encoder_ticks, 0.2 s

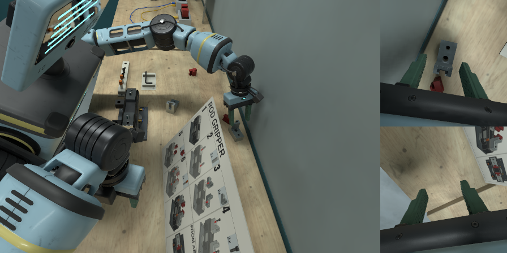R joints 157 64 -94 126 -59 104 -15, 356 -282 212, -1 0 -100, 99 -17 -1, 56. L joints 135 14 -111 54 -65 68 -34, 702 106 86, 20 -20 -96, -92 -37 -12, 56. Torso joints 357. Base. Camera 475 -476 694, 5 65 -75, 100 3 9
3839,2776,984,3480,1382,3237,1880,56,3588,2207,782,2657,1303,2827,1665,56,357,0,0,2048

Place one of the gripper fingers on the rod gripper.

3839,2775,984,3479,1382,3237,1879,56,3572,2209,779,2665,1294,2809,1669,56,357,0,0,2048
